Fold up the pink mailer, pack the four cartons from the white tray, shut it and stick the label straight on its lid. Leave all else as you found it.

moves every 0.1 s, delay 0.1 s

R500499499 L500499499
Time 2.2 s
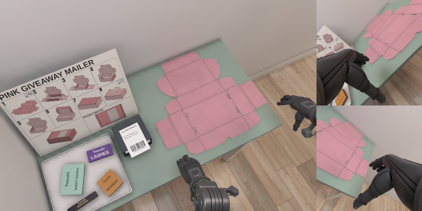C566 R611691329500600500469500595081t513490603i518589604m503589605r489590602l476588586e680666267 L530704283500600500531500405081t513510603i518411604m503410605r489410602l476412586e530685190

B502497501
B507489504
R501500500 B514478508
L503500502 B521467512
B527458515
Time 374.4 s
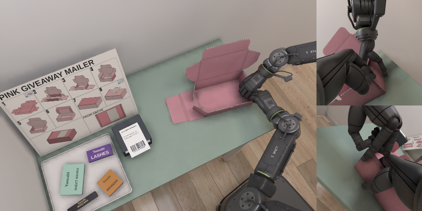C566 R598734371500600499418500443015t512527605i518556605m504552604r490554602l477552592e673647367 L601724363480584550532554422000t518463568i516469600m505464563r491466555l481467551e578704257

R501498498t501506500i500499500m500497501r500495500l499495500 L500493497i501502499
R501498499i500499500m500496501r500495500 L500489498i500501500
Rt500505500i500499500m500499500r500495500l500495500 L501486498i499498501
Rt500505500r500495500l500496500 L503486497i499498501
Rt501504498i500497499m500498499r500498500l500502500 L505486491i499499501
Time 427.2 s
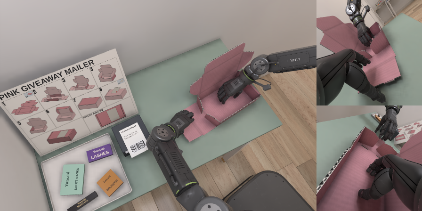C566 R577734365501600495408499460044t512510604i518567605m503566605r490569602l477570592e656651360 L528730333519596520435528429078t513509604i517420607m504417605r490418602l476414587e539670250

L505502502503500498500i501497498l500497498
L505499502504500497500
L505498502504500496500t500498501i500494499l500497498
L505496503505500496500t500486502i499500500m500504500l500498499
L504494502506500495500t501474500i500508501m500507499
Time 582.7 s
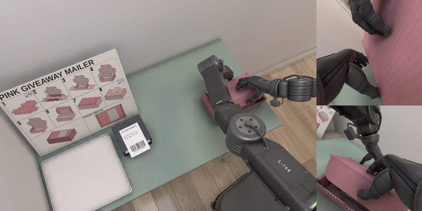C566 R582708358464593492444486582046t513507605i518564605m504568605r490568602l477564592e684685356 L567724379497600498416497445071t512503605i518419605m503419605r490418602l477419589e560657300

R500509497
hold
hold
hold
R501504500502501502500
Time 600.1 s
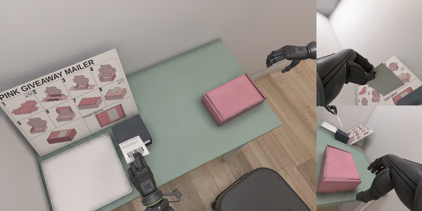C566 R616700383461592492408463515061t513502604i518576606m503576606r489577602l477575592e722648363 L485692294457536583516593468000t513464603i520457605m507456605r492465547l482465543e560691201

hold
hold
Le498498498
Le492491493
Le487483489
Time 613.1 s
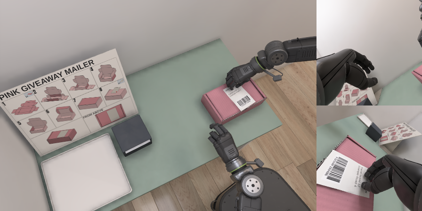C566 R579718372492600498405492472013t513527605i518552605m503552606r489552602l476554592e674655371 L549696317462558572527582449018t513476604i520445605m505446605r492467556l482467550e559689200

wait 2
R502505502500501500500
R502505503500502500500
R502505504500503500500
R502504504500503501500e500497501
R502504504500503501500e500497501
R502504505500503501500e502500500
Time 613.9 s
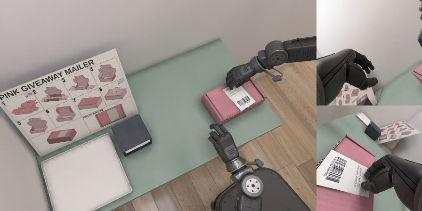C566 R579718372492600498404492474013t514527605i518552605m503552606r489552602l476554592e674654371 L549696317462558572527582449018t513476604i520445605m505446605r492467556l482467550e559689200

R501504505500503500500t493493500e502502499
R501504505500503500500e499501500
Rt493493500e500501500
hold
hold
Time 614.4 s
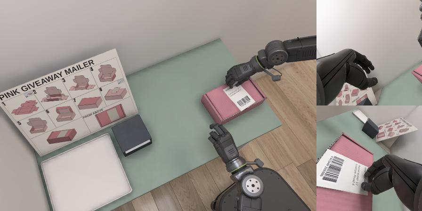C566 R579718374492600498403492479014t513526604i518552605m503552606r489552602l476554592e674653372 L549696317462558572527582449018t513476604i520445605m505446605r492467556l482467550e559689200

R502503501t493494501
hold
hold
R503497501
R503493501t494495501
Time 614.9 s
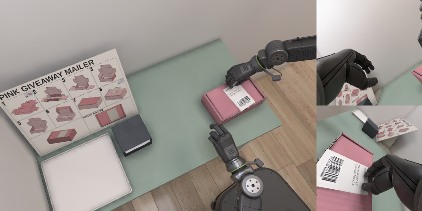C566 R579718374492600498403492479014t512525604i518552605m503552606r489552602l476554592e674653372 L549696317462558572527582449018t513476604i520445605m505446605r492467556l482467550e559689199

R502492500t497496501
Rt504503500
Rt506505499
Rt505505499
hold
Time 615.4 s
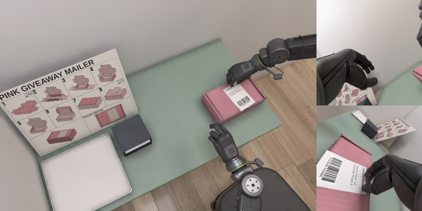C566 R579716374492600498403492479016t510523605i518552605m503552606r489552602l476554592e675652372 L549696317462558572527582449018t513476604i520445605m505446605r492467556l482467550e559689199

R502499498500499500500t501498500i500503500m500503500r500503500l500503500
R505498492501496500500t501492500i500509500m500509500r500509500l500509500
R509498484501492499500t500487500i500514500m500513500r500510500l501512500
R511498479501489498500t500484500i500516500m500515500r500512500l499516500
R512499477500488498500t500483500i500517500m500517500r500515500l501514499
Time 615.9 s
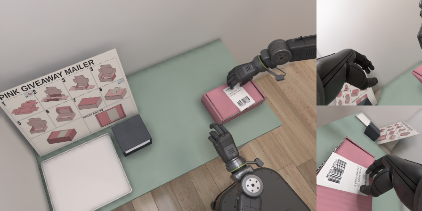C566 R580716372492600499404492475029t513519605i518560605m503561606r489560603l477562592e676652372 L549696318462558572527582449018t513476604i520445605m505446605r492467556l482467550e559689199

R512499476500488498500t500482500i500516501m500518500r500516500l501513497
R512498476501488498500t500482499i500516500m500518500r500518499l501511496
R512498476501488498500t500487498i500512498m500513499r500517499l499512494e503496501
R512498477501488498500r500511499l499508496
R512498477500488497500
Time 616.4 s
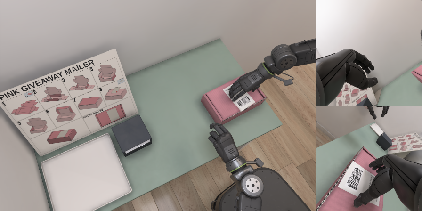C566 R586715361496600499410496456081t512491604i518588605m503589605r489588602l477585587e679651373 L549696317462558572527582449018t513476604i520445605m505446605r492467556l482467550e559689199

R512499478500489497500
R509504484500492498500
R505508492
R502508497
hold
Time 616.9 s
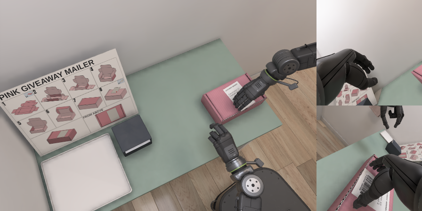C566 R590717354499600499417498445081t512489603i518589604m503590605r489590602l476588585e679651373 L549696317462558572527582449018t513476604i520445605m505446605r492467556l482467550e559689199

hold
hold
R500501501
R499502502
R499503502
R500504501
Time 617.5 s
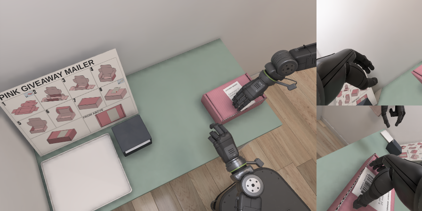C566 R589718354499600499417498445081t512489603i518589604m503590605r489590602l476588585e679652372 L549696317462558572527582449018t513476604i520445605m505446605r492467556l482467550e559689199

R500505500
R501504499
R501503499
hold
hold
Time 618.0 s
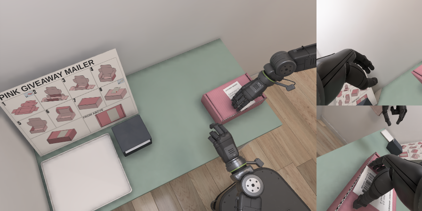C566 R589720355498600499417498445081t512489603i518589604m503590605r489590602l476588585e678653372 L549696317462558572527582449018t513476604i520445605m505446605r492467556l482467550e559689199

Rt500502501i500499501m500498501r500498500l500498501
Rt500507502i499494502m500492501r500492500l500496502
Rt500502501i500501500m501500500r500495500
Rt500507502i500498501m500497501r500497500l500498501
R501502500t500513503i500494502m500494501r500497500l500497502
Rt500515503i500491502m500493500
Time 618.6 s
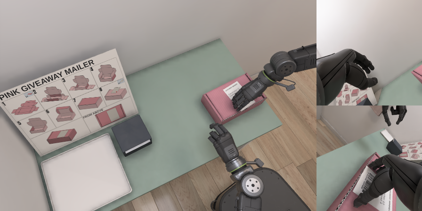C566 R589720355498600499417498445081t512492604i518588605m503589605r489584602l476584587e678654372 L549696317462558572527582449018t513476604i520445605m505446605r492467556l482467550e559689199

hold
Rt500506501i500499500m500496500r500498500
Rl501498501
Ri500498501r500498500
Rt500506501m500498501
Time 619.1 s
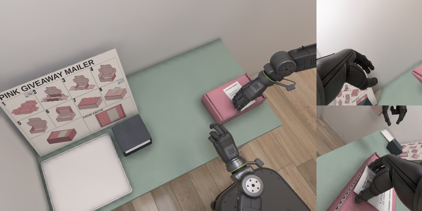C566 R589720355499600499417499445074t512497605i518583606m503584605r489581602l476581589e678653372 L549696317462558572527582449018t513476604i520445605m505446605r492467556l482467550e559689199

hold
R500501499
R500500499
R500499499
R500498499
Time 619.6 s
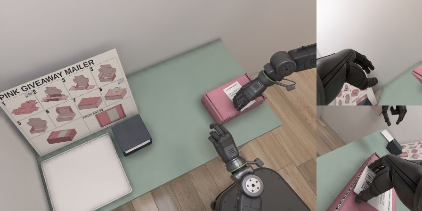C566 R589719355498600499417498445073t512498605i518582606m503583605r489580602l477580590e678653372 L549696317462558572527582449018t513476604i520445605m505446605r492467556l482467550e559689199

R500497500
R500496499 L501499499
R500495499
R500496499t500505501i500498500
R500497500t500505500m500499500r500501501l500501499
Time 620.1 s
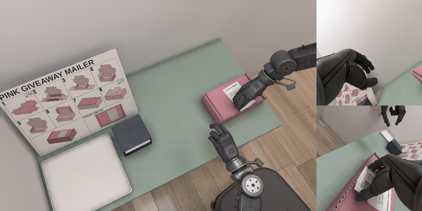C566 R589718355499600499417498445067t512501606i518581607m503582606r489580602l477580590e678653372 L549696317462558572527582449018t513476604i520445605m505446605r492467556l482467550e559689199

Rt500505500i500498500
Rt500494498i500502499r500501500
Rt500492499i500503499
Rt500499500i500500499m500498500l499503499
Rt500492499i500505499m500504499r500505500l499506497
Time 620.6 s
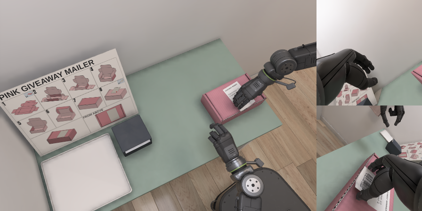C566 R589718355499600499417498445067t512501606i518580606m503581606r489581602l478578590e678653372 L549696317462558572527582449018t513476604i520445605m505446605r492467556l482467550e559689199

R502499499t500488497i500510498m500511499r500510500l499510495
R503499500t500487497i500510498m500511499r500510499l500507496
R504499501
R504499501l500503498
hold
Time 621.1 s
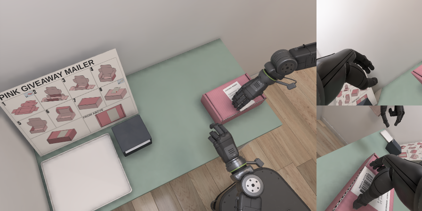C566 R589718355499600499417498445081t512488603i518591604m503591605r489592601l477587586e679653372 L549696317462558572527582449018t513476604i520445605m505446605r492467556l482467550e559689199

R502498501500501501500
R504491503499505502500
R507483507498509503500e515489503
R508477509498512505500
R508476510498513505500
